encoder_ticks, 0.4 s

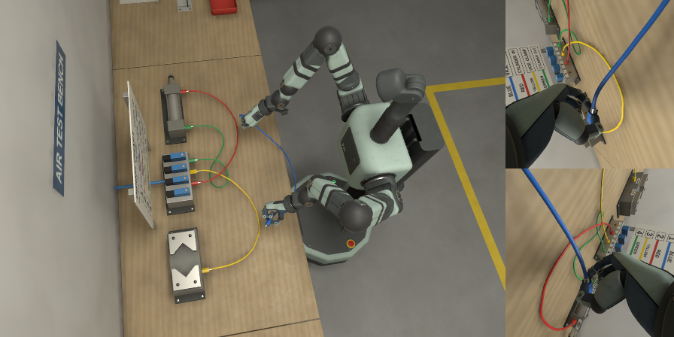R joints 157 12 0 136 4 27 -77, 476 -263 105, 42 -55 -72, 65 74 -18, 5, tips 15 26 91, 16 49 92, 6 37 53, -8 36 47. L joints 141 21 42 138 56 28 -47, 456 183 102, 38 58 -72, -71 69 17, 5, tips 15 -26 91, 17 -49 91, 5 -38 53, -8 -36 47. Torso joints 695. Base. Camera 666 551 1522, -12 -38 -92, -98 17 6
3830,2189,2043,3593,2093,2351,1174,5,15,26,91,16,49,92,6,37,53,-8,36,47,3657,2285,2531,3620,2680,2371,1517,5,15,-26,91,17,-49,91,5,-38,53,-8,-36,47,695,0,0,2048

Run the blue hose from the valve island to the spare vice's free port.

3749,2123,2151,3484,2057,2301,1146,0,16,36,86,17,41,87,5,37,54,-8,35,48,3618,2493,2489,3514,2477,2344,1030,0,18,-47,78,19,-32,79,5,-38,53,-8,-35,47,695,0,0,2048
